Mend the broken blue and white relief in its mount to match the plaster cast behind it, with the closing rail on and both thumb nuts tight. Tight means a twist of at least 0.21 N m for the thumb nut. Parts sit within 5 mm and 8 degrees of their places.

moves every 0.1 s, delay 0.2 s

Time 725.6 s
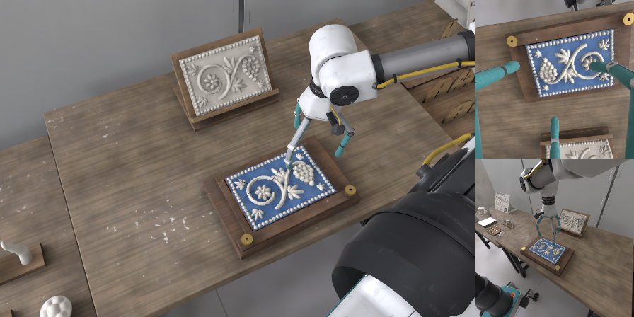C558 R536696384500600500402500521130t500428700i561536700m438536700e620592364

Rt500486499i513507499m487507499
Rt500492500
hold
hold
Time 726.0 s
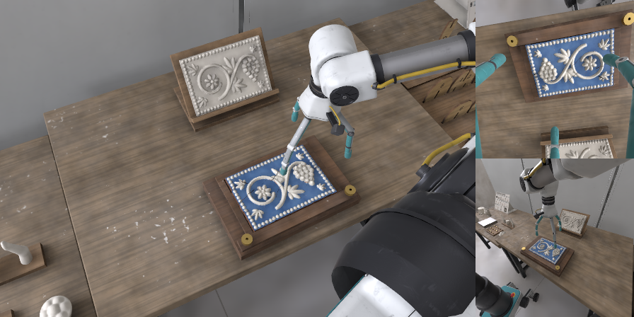C558 R536696384500600500402500521173t500407699i580546699m420546699e620593364

hold
hold
hold
hold
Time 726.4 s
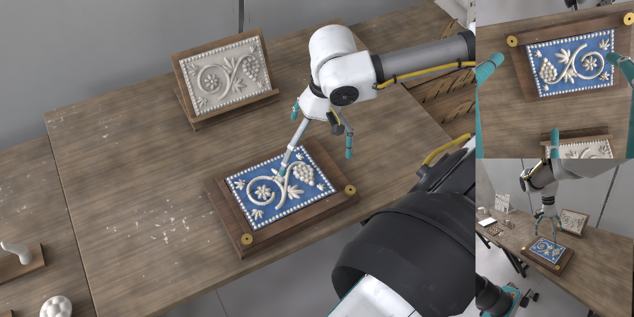C558 R536696384500600500402500521175t500406700i582547699m418547699e620593364

hold
hold
hold
hold
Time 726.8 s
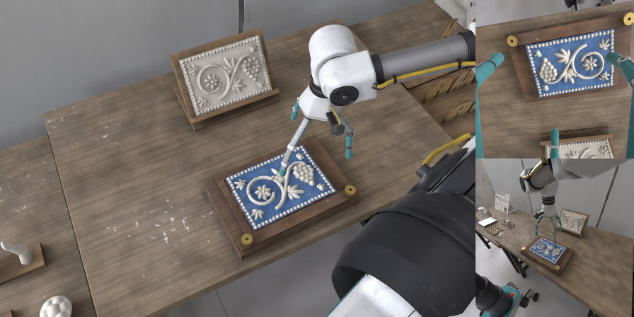C558 R536696384500600500402500521175t500406700i582547699m418547699e620593364

done
